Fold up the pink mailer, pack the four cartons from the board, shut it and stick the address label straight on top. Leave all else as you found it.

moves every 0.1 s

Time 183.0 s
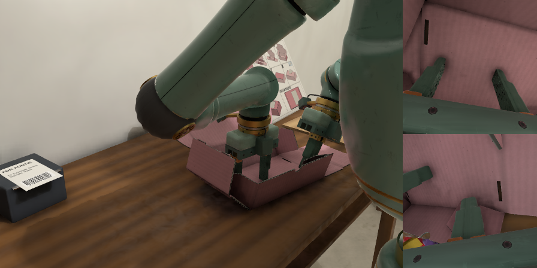C523 R561607461463589473571546553000e637570432 L531616452501600495579503562070e490549391

hold
hold
R499501500
hold
hold
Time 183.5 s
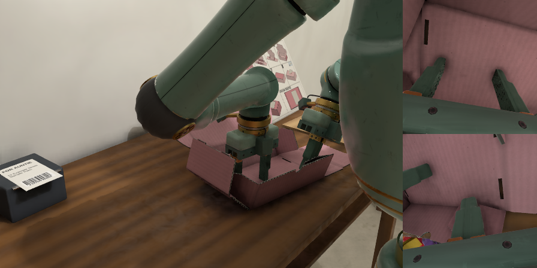C523 R561607460463589473571546553000e637570431 L531616452501600495579503562070e490549391

hold
R495497509
R492493518
R490489521499499501500
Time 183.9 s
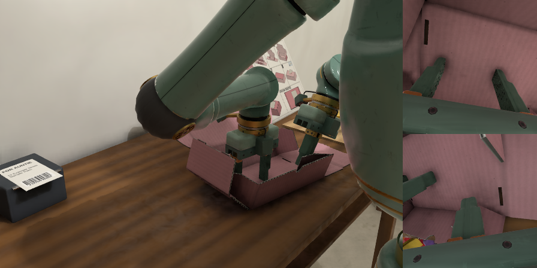C523 R559605464463589473571546553000e635570434 L531616452501600495579503562070e490549391

R492487519498499502500
R495485516498500503500
R499482512498501503500
R502480507497500503500
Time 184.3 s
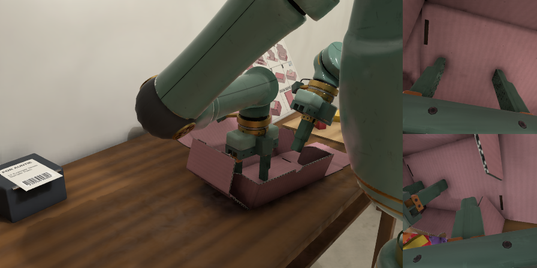C523 R558598470459586470569551552000e632569439 L531616452501600495579503562070e490549391

R505479501497500503500
R509480496497500504500
R511484492497500504500e509503493
R512489488497500503500e510503490
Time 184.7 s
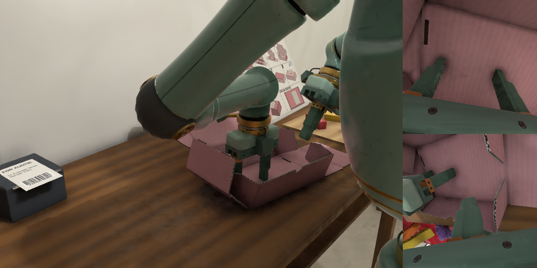C523 R562590468454583467566556550000e635569439 L531616452501600495579503562070e490549391

R513493486497500503500e513503488
R514497483497500503500e516503485
R515500481497499502500e517502483
R514501480498499502500e517501481
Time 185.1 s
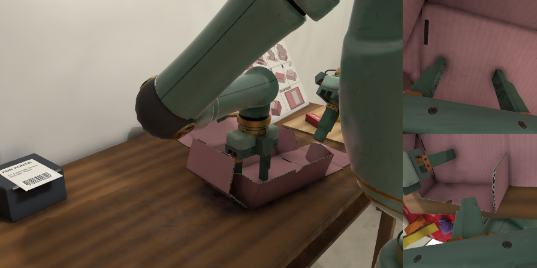C523 R568589460451580464564561548000e641571432 L531616452501600495579503562070e490549391

R514501481498500502500e517501480
R513502482497500502500e516500480
R511505484498500502500e513499480
R507510487499500502500e509498481
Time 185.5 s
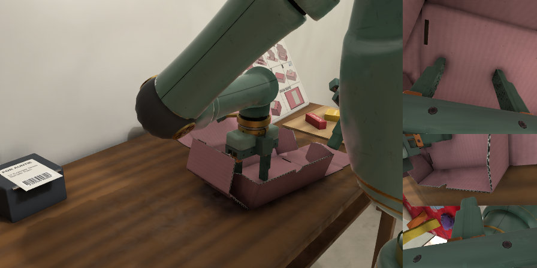C523 R574591453449577462562564546000e647570424 L531616452501600495579503562070e490549391

R504515491499500501500e504499483
R501519494e500498487
R498521496499500500500e498498490
R498514499e498499494
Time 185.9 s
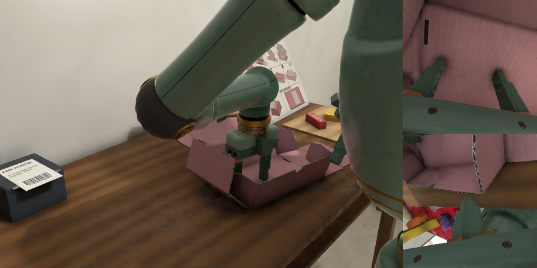C523 R574598450448576461561565546000e648570418 L531616452501600495579503562070e490549391

hold
hold
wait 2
R498500503
R496500505
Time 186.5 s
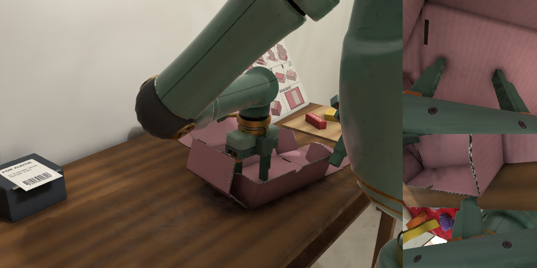C523 R574599450448576461561565546000e648570418 L531616452501600495579503562070e490549391

R495500505
R496500505 L500511499
R496500506
R496501506
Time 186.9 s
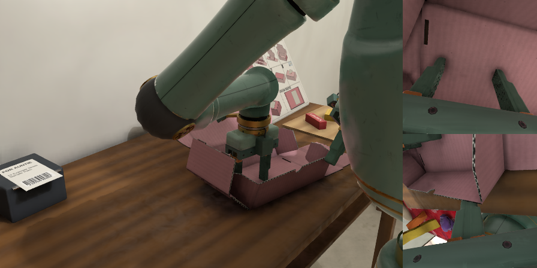C523 R572599452448576461561565546000e646570420 L531616452501600495579503562070e490549391

R496501506
R496500506
R496500506
R496500505
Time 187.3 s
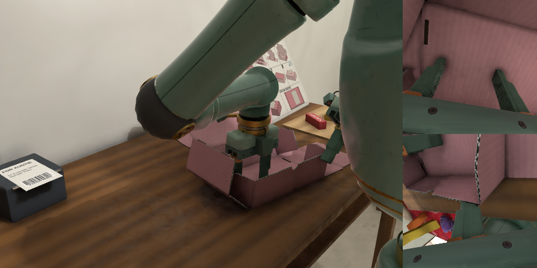C523 R571599454448576461561565546000e645570422 L531616452501600495579503562070e490549391

R496500505
R495500506
R496500505
hold
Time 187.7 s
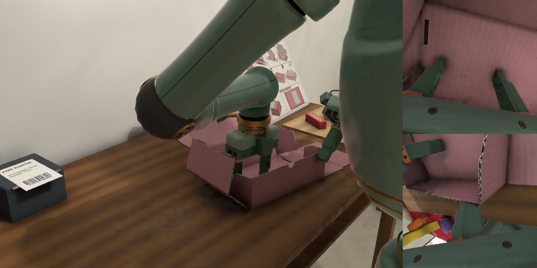C523 R569599456448576461561565546000e644571424 L531616452501600495579503562070e490549391

hold
R507497498501500499500
R515493495501500498514
R519490498502500497509e513500496
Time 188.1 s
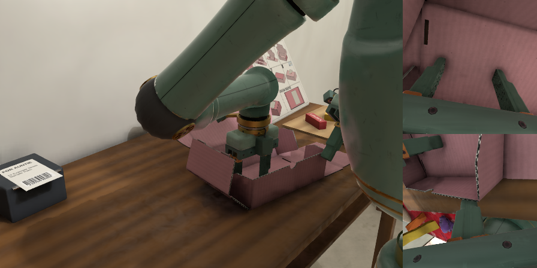C523 R572597455449577462562563546002e646571423 L531616452501600495579503562070e490549391

R518489505503500496514e510500503
R517488512504500494500e509501514
R516488518505500493515e509501522
R514491522506499492500e507500527
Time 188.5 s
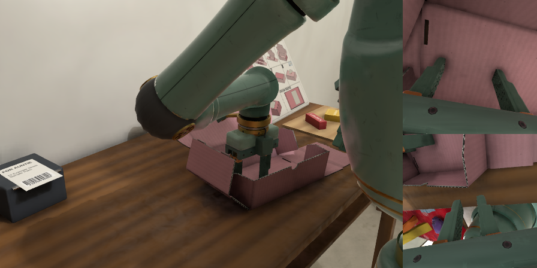C523 R580592459455583467567556550029e651571427 L531616452501600495579503562070e490549391

R511494525506499491516
R509497527506500491500e507497536
R508500529507500491517e510495539
R507501529507500490500e506494538
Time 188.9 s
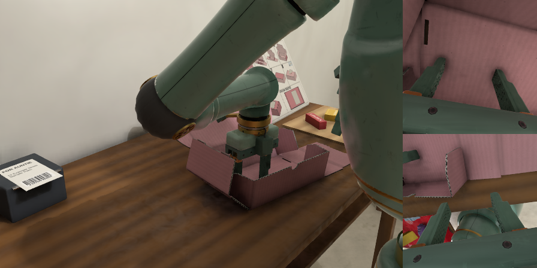C523 R584590469466591475573542555062e654570442 L531616452501600495579503562070e490549391

R505502529507500490518e503493536
R502503529507500490500e501491536
R499505528508500490516e498489535
R495507526508500490500
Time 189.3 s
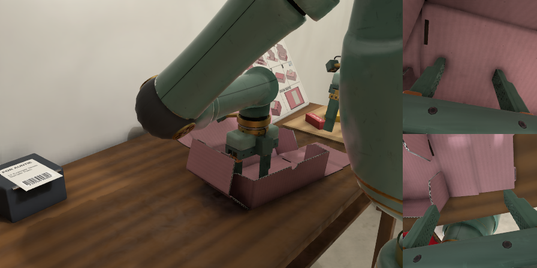C523 R585591481480597485577524558096e654566457 L531616452501600495579503562070e490549391

R492509524508500490511
R492512520507500491500
R492515516506500493503
R494520511504500496500
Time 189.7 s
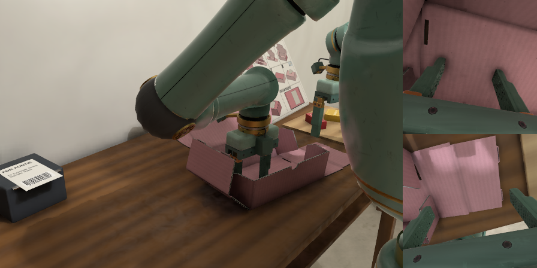C523 R582595488492600494580510560110e647564462 L531616452501600495579503562070e490549391

R496523507502500498500
R499526503501500499500
R500525501
R500516501
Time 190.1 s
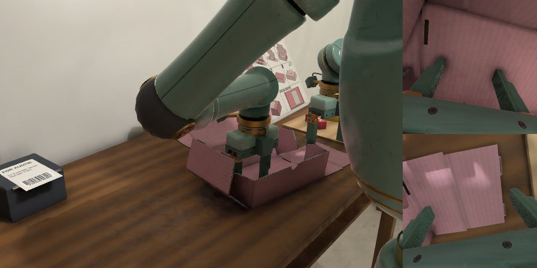C523 R580606490496600497580505560110e646565461 L531616452501600495579503562070e490549391

R499506501
hold
hold
R499504500
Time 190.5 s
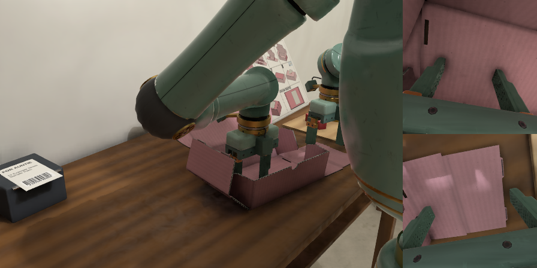C523 R580607490495600497580505560110e646565460 L531616452501600495579503562070e490549391

R499507500
R499509499
R499508499
R499505500
